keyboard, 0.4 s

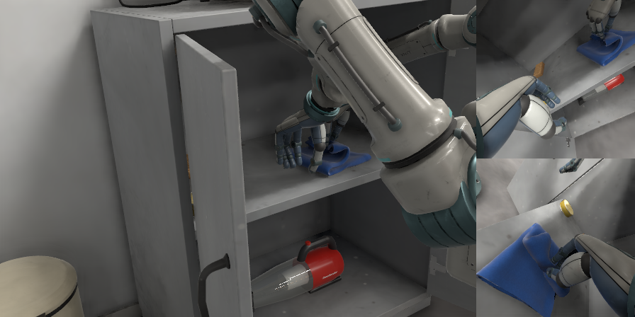R 207 441 1230, -16 96 21, -82 -1 -58, 1, tips 18 41 122, 23 60 122, 6 54 125, -13 48 119, -28 50 106. L 108 376 925, -1 100 0, 60 1 -80, 30, tips 15 -25 122, 21 -70 123, 4 -70 123, -13 -70 119, -28 -72 108. Camera 492, -2 36 93, 100 7 0

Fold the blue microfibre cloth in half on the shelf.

R> d9 w4 x1
